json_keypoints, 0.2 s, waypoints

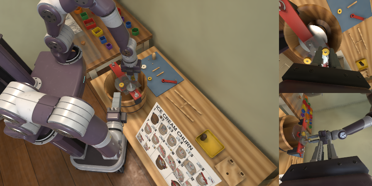R 330 -28 387, -4 100 0, 0 0 100, 17. L 366 161 266, 0 1 -100, 100 -6 0, 24. Base. Camera 508 -413 1078, -11 51 -86, 99 8 -8
{"right": {"points": [335.1, -147.6, 386.9, 329.7, -27.8, 368.2, 329.8, -27.7, 405.3]}, "left": {"points": [366.2, 160.7, 386.1, 387.8, 160.0, 266.1, 344.1, 162.7, 266.2]}, "base": [0.0, 0.0, 0.000]}

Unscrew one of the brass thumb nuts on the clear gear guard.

{"right": {"points": [335.4, -147.1, 386.7, 330.0, -27.3, 368.2, 330.1, -27.2, 405.2]}, "left": {"points": [367.3, 161.2, 386.2, 376.1, 165.2, 266.2, 358.2, 156.3, 266.3]}, "base": [0.1, -0.1, 0.000]}
